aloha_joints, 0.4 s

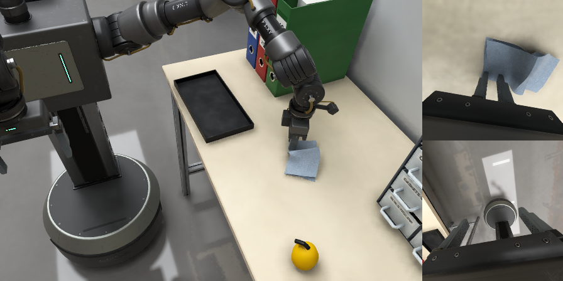R joints 149 -11 -135 78 -38 68 -172, 505 14 250, 0 0 -100, 0 -100 0, 110. L joints -41 129 3 79 -50 36 -12, 469 647 14, 0 0 -100, 87 -50 0, 20. Torso joints 590. Camera 1011 196 769, -62 22 -75, 34 94 0
[-0.708, 2.248, 0.058, 1.380, -0.880, 0.624, -0.206, 0.18, 2.606, -0.201, -2.364, 1.365, -0.665, 1.179, -3.000, 1.00, 0.590]

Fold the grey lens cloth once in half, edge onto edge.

[-0.751, 2.241, 0.071, 1.366, -0.856, 0.615, -0.200, 0.18, 2.600, -0.211, -2.371, 1.349, -0.664, 1.188, -3.003, 1.00, 0.590]
